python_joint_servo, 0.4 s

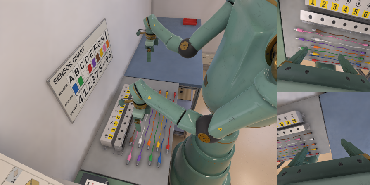R joints 38 -18 49 87 98 124 91, 441 -361 232, 0 0 -100, 0 -100 0, 110. L joints 17 -3 -24 83 46 -122 65, 398 98 155, -1 1 -100, -4 -100 -1, 100. Torso joints 543. Base. Camera 269 549 836, 20 -67 -72, -97 -24 -5
right.servo_j([0.671, -0.308, 0.861, 1.512, 1.709, 2.164, 1.592])
right.gripper.move(0.110)
left.servo_j([0.288, -0.047, -0.423, 1.446, 0.799, -2.131, 1.129])
left.gripper.move(0.100)
torso.move(0.543)
base.move(0.000, 0.000, 0.000)

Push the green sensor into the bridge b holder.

right.servo_j([0.671, -0.308, 0.861, 1.511, 1.710, 2.163, 1.593])
left.servo_j([0.288, -0.026, -0.434, 1.463, 0.845, -2.206, 1.043])
left.gripper.move(0.092)
